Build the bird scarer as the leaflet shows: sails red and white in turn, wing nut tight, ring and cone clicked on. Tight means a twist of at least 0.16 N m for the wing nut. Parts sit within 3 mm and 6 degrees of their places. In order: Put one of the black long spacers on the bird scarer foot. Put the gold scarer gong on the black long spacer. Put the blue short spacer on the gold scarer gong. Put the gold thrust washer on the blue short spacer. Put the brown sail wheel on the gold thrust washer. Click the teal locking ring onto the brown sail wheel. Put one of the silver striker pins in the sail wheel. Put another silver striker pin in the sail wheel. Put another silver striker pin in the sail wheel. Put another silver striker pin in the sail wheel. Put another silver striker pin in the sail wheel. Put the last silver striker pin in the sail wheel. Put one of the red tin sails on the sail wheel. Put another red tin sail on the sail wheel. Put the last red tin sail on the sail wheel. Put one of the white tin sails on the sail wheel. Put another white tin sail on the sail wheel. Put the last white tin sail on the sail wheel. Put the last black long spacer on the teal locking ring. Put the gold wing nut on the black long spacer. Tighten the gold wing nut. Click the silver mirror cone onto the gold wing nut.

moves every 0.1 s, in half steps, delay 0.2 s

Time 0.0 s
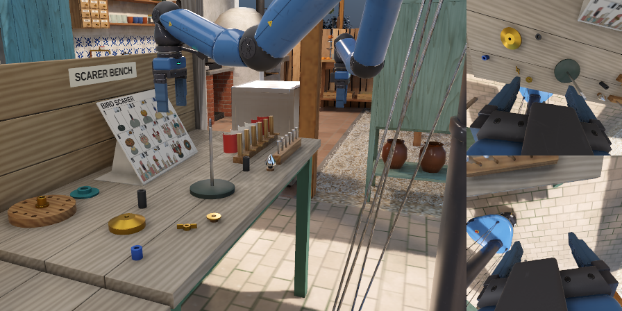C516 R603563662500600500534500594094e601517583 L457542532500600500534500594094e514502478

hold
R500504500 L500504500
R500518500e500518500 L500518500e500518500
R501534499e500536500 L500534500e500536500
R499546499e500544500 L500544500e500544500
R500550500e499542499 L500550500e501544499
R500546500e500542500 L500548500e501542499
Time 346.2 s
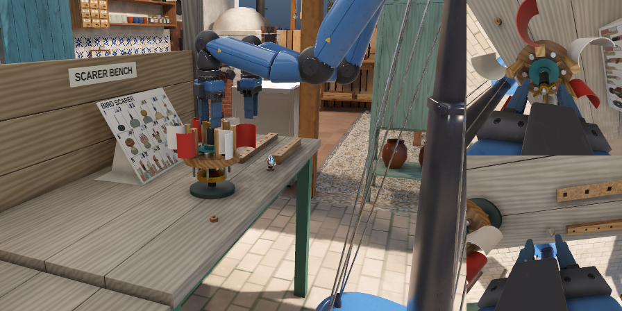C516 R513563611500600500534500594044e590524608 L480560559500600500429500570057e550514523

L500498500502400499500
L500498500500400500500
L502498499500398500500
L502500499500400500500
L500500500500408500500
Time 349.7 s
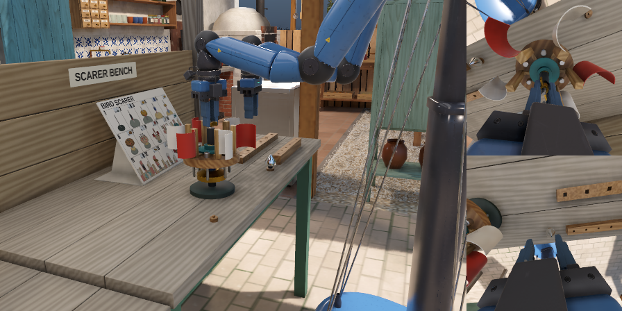C516 R513563611500600500534500594044e590524608 L480559559500600500412500453017e550514523

L500502500500582500500
L500504500500580500500
L500502500500580500500
L500502500501582502500
L500502500500582500500
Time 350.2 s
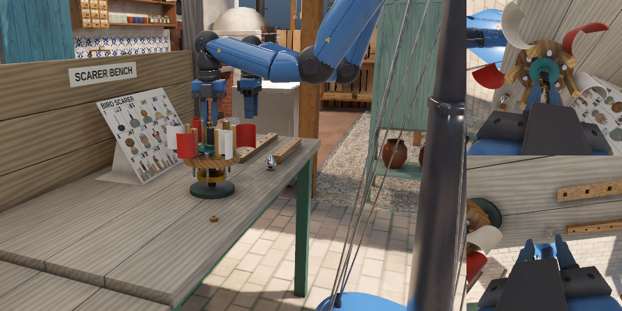C516 R513563611500600500534500594044e590524608 L480559559500600500404500528017e550514523

L500502500500580500500
L500502500500580500500
L500502500500582500500
L502502499500582500500
L502502499500580500500
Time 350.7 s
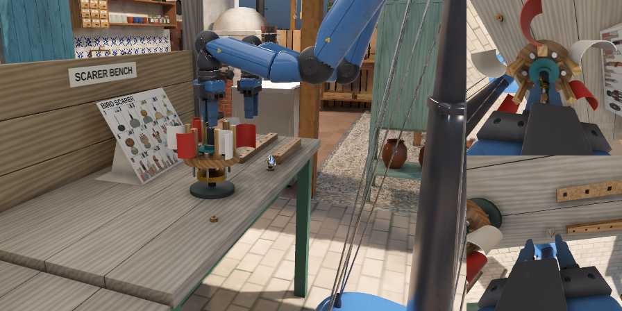C516 R513563611500600500534500594044e590524608 L480559559500600500452500588017e550514523

L502502499500580500500
L500502500500582500500
L500502500500582500500
L502502499500580500500
L502502499500580500500
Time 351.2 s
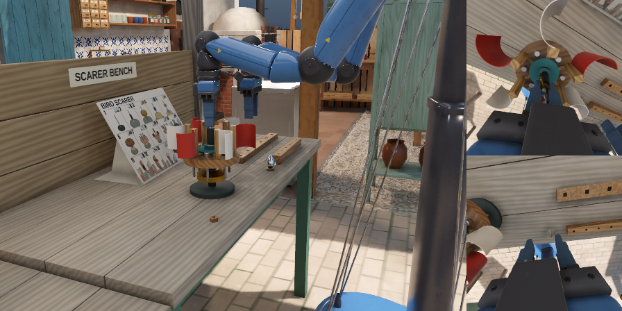C516 R513563611500600500534500594044e590524608 L480560559500600500529500596017e550514523

L502502499500582500500
L502502499500582500500
L502502499500580500500
L502502499500580500500
L502502499500582500500
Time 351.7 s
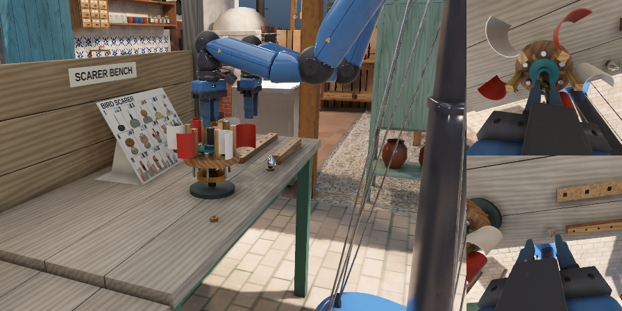C516 R513563611500600500534500594044e590524608 L480560559500600500588500548017e550514523

L502502499500582500500
L502502499500580500500
L502502499500580500500
L500500500500582500500
L500502500500582500500
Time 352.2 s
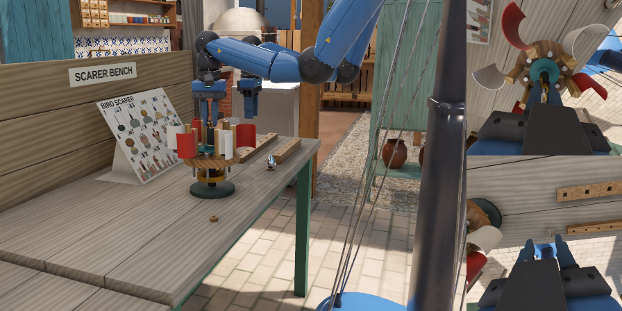C516 R513563611500600500534500594044e590524608 L480560559500600500596500472017e550514523

L500502500500580500500
L502502499500580500500
L502502499500582500500
L500502500500582500500
L500502500500580500500
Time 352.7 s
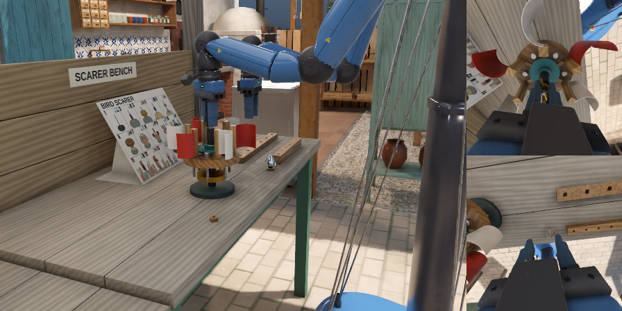C516 R513563611500600500534500594044e590524608 L480560559500600500548500412017e550514523

L500500500500576500500
L500500500500558500500
L500502500500536500500
L500502500500516500500
L500502500500504500500
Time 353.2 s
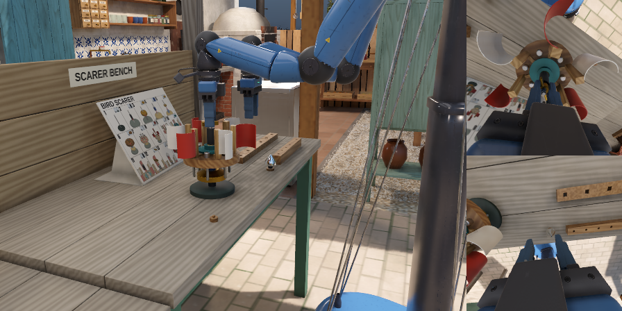C516 R513563611500600500534500594044e590524608 L480560559500600500484500401017e550514523

hold
hold
L500502500500500500540
hold
hold
hold
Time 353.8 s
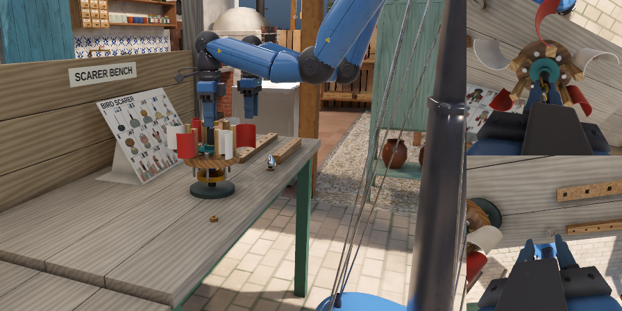C516 R513563611500600500534500594044e590524608 L480560559500600500479500402017e550514523

hold
hold
L502498499500494500500
L500496500500484500500
L500498500500472500500
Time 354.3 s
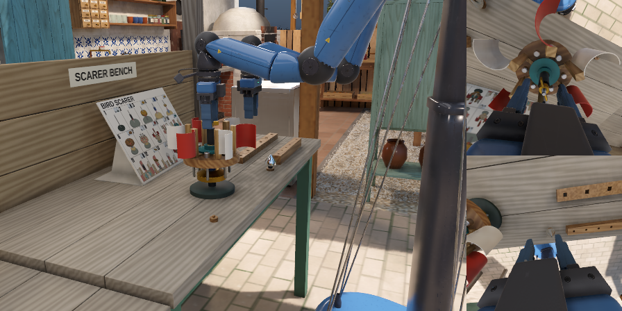C516 R513563611500600500534500594044e590524608 L480560559500600500480500402057e550514522

L500498500500458500500
L500500500500442500500
L500498500500422500500
L500498500500410500500
L500498500500406500500
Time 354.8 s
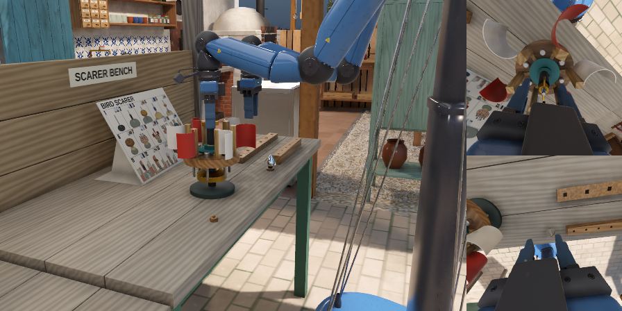C516 R513563611500600500534500594044e590524608 L480560559500600500521500402057e550514523

L502498499500404500500
L502498499500404500500
L500500500500404500500
L501500502500404500500
L501500502500406500500
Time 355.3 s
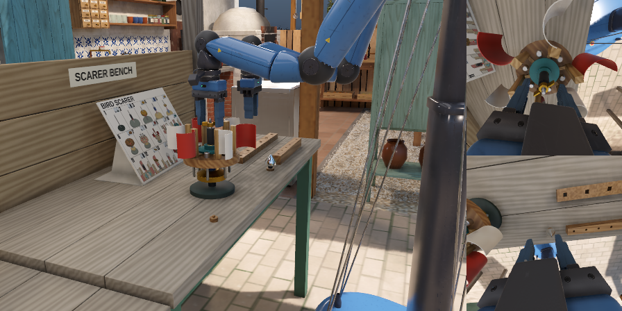C516 R513563611500600500534500594044e590524608 L480559559500600500590500457057e550514522

L500500500500404500500
L499500498500404500500
L500500500500404500500
L500500500500404500500
L500500500500406500500
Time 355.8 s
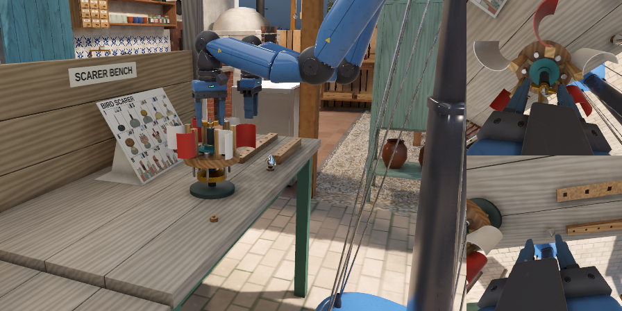C516 R513563611500600500534500594044e590524608 L480560559500600500588500547057e550514523

L500500500500404500500
L500500500500404500500
L501500502502404499500
L502500499502404499500
L502500499500408500500
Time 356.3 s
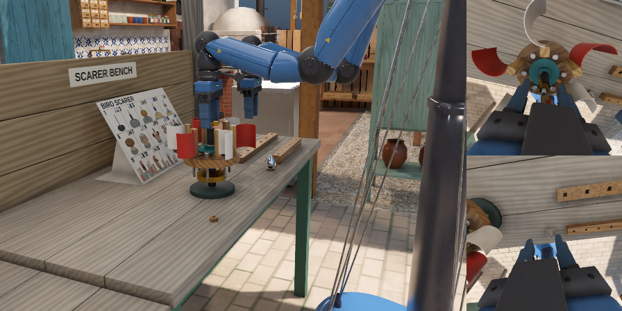C516 R513563611500600500534500594044e590524608 L480560559500600500516500599057e550514523

L502500499500416500500
L501500502500432500500
L500500500500454500500
L500498500500474500500
hold
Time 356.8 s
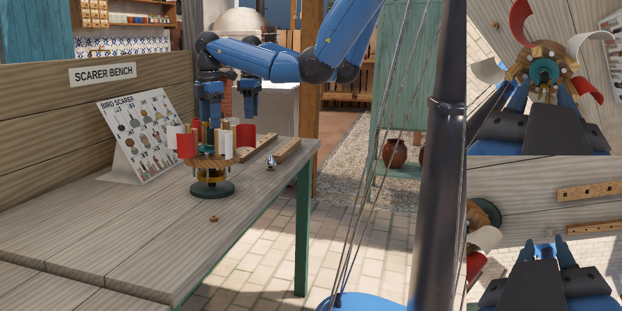C516 R513563611500600500534500594044e590524608 L481560559500600500443500582057e550514522

L500500500500498500500
L500500500500500500460
L500500500500500500460
L500500500500500500460
hold
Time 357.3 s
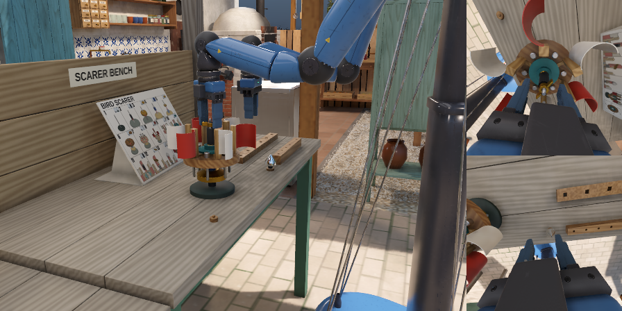C516 R513563611500600500534500594044e590524608 L480560559500600500437500577057e550514523

L500498500500500500461
hold
hold
hold
hold
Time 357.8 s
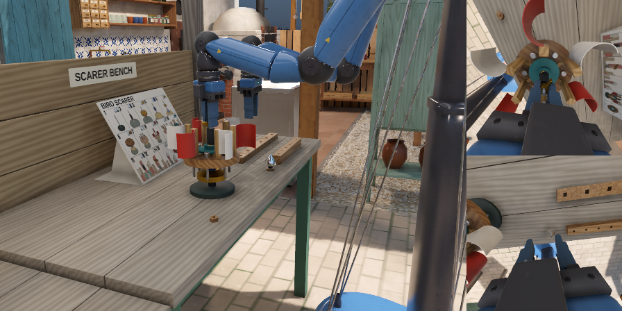C516 R513563611500600500534500594044e590524608 L480560559500600500436500577017e550514523

hold
L500500500500506500500
L500500500500516500500
L500502500500528500500
L500504500500542500500
L500504500500556500500
L500504500500570500500
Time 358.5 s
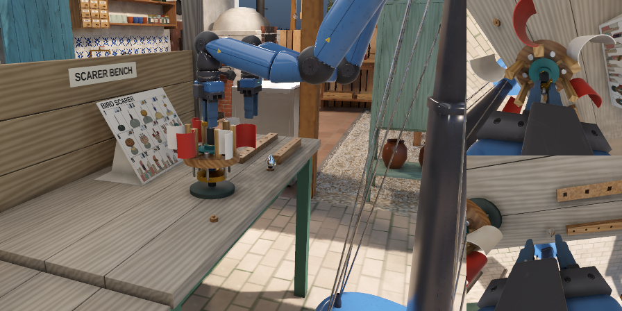C516 R513563611500600500534500594044e590524608 L480560559500600500454500589017e550514523

L500502500500580500500
L500502500500582500500
L500504500500584500500
L500502500501584502500
L500502500500584500500
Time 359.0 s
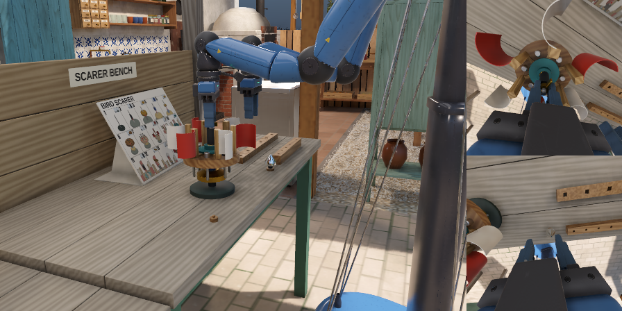C516 R513563611500600500534500594044e590524608 L480560559500600500527500596017e550514523

L500502500500584500500
L500502500500582500500
L500502500500582500500
L500502500500584500500
L500502500500584500500
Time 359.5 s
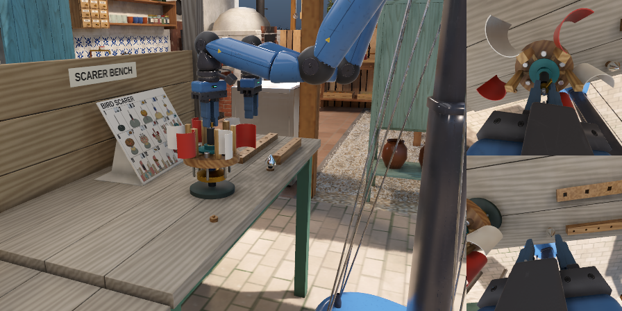C516 R513563611500600500534500594044e590524608 L480560559500600500588500548017e550514523

L500502500500582500500
L500502500500582500500
L500502500500584500500
L500502500500584500500
L500502500500584500500
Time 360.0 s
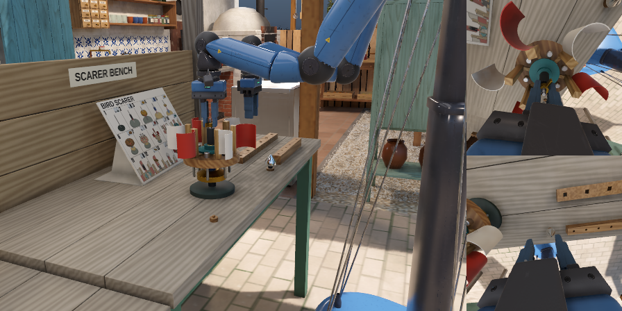C516 R513563611500600500534500594044e590524608 L480560559500600500595500470017e550514523

L500502500500584500500
L500502500500582500500
L500502500500582500500
L500502500500584500500
L500502500500582500500
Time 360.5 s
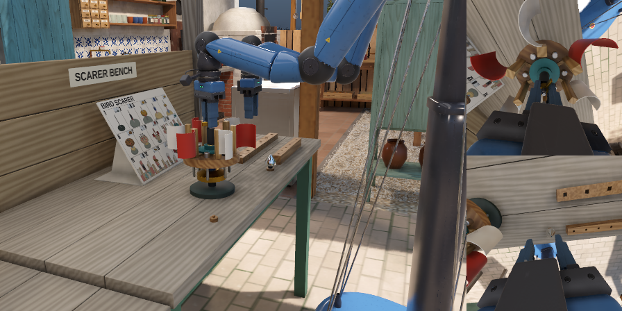C516 R513563611500600500534500594044e590524608 L480560559500600500544500410017e550514523

L500502500500578500500
L500502500500562500500
L500502500500540500500
L500502500500520500500
hold
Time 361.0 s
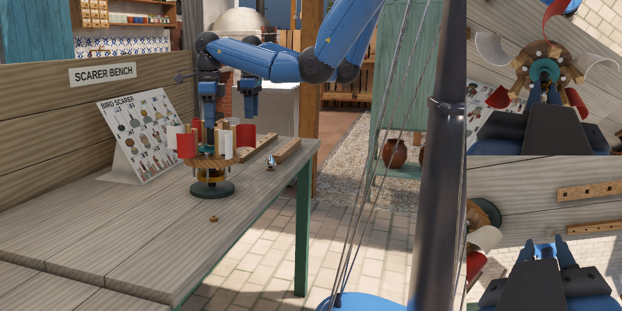C516 R513563611500600500534500594044e590524608 L480560559500600500483500401017e550514523

L500502500500502500500
hold
L500502500500498500540
hold
hold
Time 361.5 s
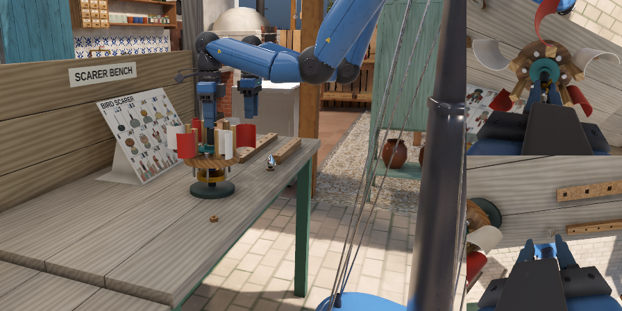C516 R513563611500600500534500594044e590524608 L480560559500600500479500402017e550514523

hold
hold
hold
hold
L502498499500492500500
